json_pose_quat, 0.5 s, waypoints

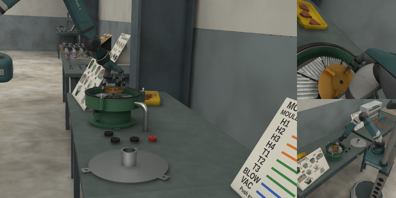R 596 61 171, 0 9 -100, 100 -5 0, 59, tips 15 -4 125, 15 97 125, 6 45 63. Base. Camera 7 -1385 482, 46 86 -23, 89 -46 4
{"arm": {"position": [0.596, 0.061, 0.171], "rotation": [0.032, -0.722, -0.690, -0.033], "gripper": 0.059, "thumb": [0.015, -0.004, 0.125], "index": [0.015, 0.097, 0.125], "middle": [0.006, 0.045, 0.063]}, "base": [0.000, 0.000, 0.000]}

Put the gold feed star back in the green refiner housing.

{"arm": {"position": [0.594, 0.057, 0.156], "rotation": [0.047, -0.742, -0.667, -0.043], "gripper": 0.044, "thumb": [0.015, 0.039, 0.124], "index": [0.018, 0.048, 0.120], "middle": [0.006, 0.044, 0.063]}}
